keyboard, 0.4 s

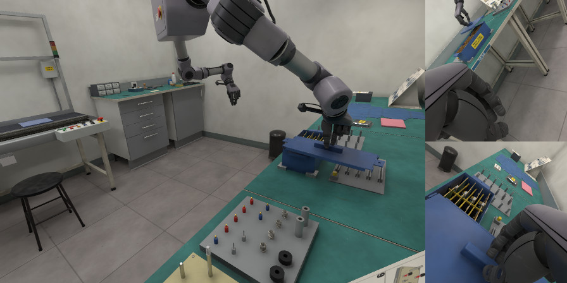R 380 291 674, 5 100 7, 65 -9 76, 9, tips 16 33 124, 21 57 125, 5 56 125, -12 43 56, -28 41 51. L 123 293 1470, 8 99 -7, -29 9 95, 8, tips 15 -35 124, 21 -58 125, 5 -58 125, -11 -40 66, -27 -38 59. Base. Camera 427, -2 36 93, 100 6 0

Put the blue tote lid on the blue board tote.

R> d10 w33 e7 x9
